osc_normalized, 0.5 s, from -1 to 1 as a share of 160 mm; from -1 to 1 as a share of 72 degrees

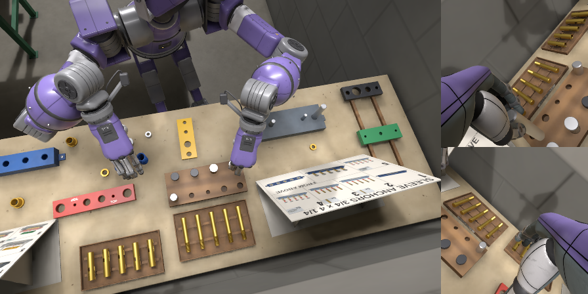R 480 -227 249, 0 0 -100, 100 0 0, 96, tips 15 -12 123, 21 106 124, 4 106 125, -13 107 122. L 600 31 190, 0 0 -100, -82 57 0, 12, tips 15 -33 124, 24 -60 125, 7 -60 125, -10 -42 56. Base. Camera 748 -121 920, -27 16 -95, 41 91 4

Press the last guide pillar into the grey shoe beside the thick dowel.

[0.000, 0.000, 0.000, 0.000, 0.000, 0.000, -1.00, 0.000, 0.000, 0.000, 0.000, 0.000, 0.000, 0.000, 0.000, 0.000, 0.000, 0.000, 0.000, -0.361, 0.472, -0.027, 0.000, 0.000, 0.000, 1.00, 0.007, 0.000, 0.004, 0.000, 0.000, 0.000, 0.000, 0.000, 0.000, 0.000, -0.006, 0.000, 0.000, 0.000, 0.000]
